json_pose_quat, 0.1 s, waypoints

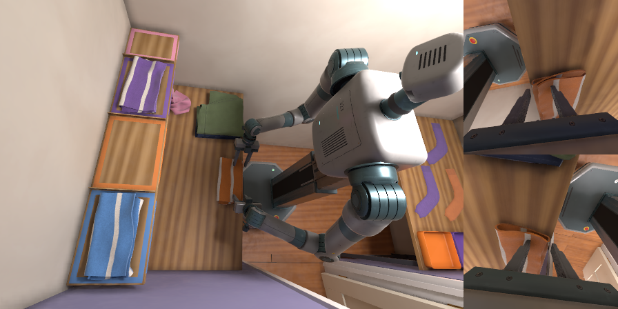R 330 -50 24, 7 47 -88, -100 0 -8, 55. L 333 140 26, 8 -47 -88, 100 0 9, 54. Base. Camera 584 338 1202, -16 -35 -92, -98 -1 17
{"right": {"position": [0.330, -0.050, 0.024], "rotation": [0.199, -0.694, 0.677, 0.143], "gripper": 0.055}, "left": {"position": [0.333, 0.140, 0.026], "rotation": [0.201, 0.693, 0.677, -0.142], "gripper": 0.054}, "base": [0.000, 0.000, 0.000]}

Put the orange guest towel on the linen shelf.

{"right": {"position": [0.331, -0.050, 0.021], "rotation": [0.197, -0.693, 0.678, 0.144], "gripper": 0.047}, "left": {"position": [0.335, 0.140, 0.023], "rotation": [0.199, 0.693, 0.678, -0.144], "gripper": 0.047}}
